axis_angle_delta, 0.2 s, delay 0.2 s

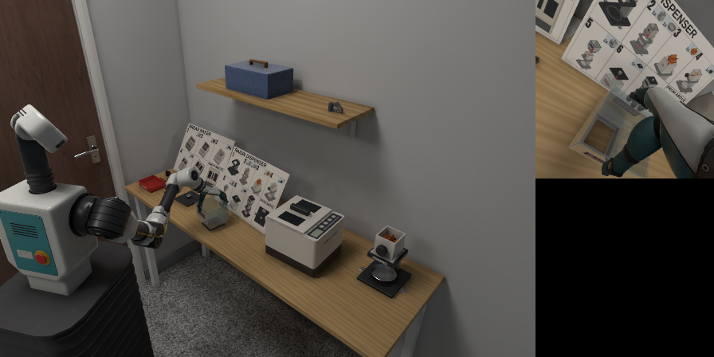R 644 -221 871, 2 -1 -100, 79 -61 2, 96, tips 17 -16 121, 21 110 122, 4 106 125, -13 106 122, -28 104 102. Base. Camera -713 -827 1804, 85 21 -48, 24 -97 0

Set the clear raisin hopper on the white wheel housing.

position: 0.1 -0.1 1.2; rotation: 0.21 0.92 0.32 0.3; gripper: 9.4; thumb: -0.5 2.3 0.4; index: 0.0 -2.3 0.6; middle: 0.0 -1.0 0.1; ring: 0.0 -0.6 0.2; little: -0.1 0.0 0.0
base: 0.0 0.0 0.0
